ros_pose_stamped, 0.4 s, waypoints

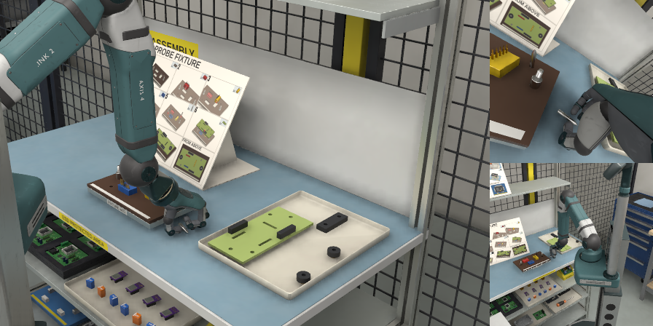R 351 -329 846, 11 6 -99, 49 -87 0, 9, tips 18 30 106, 18 64 108, 7 44 74. Base. Camera -906 -447 1608, 91 -1 -42, 0 -100 1
pose: {position: {x: 0.3506, y: -0.3286, z: 0.8458}, orientation: {x: -0.966, y: -0.251, z: -0.062, w: 0.015}}
gripper: {position: 0.0090}
thumb: {thumb_x: 0.0176, thumb_y: 0.0299, thumb_z: 0.1063}
index: {index_x: 0.0175, index_y: 0.0642, index_z: 0.1080}
middle: {middle_x: 0.0066, middle_y: 0.0437, middle_z: 0.0741}
base: {forward: 0.0000, left: 0.0000, turn_left: 0.000}

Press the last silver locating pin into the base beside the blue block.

pose: {position: {x: 0.3506, y: -0.3285, z: 0.8454}, orientation: {x: -0.966, y: -0.251, z: -0.062, w: 0.015}}
gripper: {position: 0.0010}
thumb: {thumb_x: 0.0176, thumb_y: 0.0349, thumb_z: 0.1063}
index: {index_x: 0.0188, index_y: 0.0575, index_z: 0.1081}
middle: {middle_x: 0.0066, middle_y: 0.0436, middle_z: 0.0734}
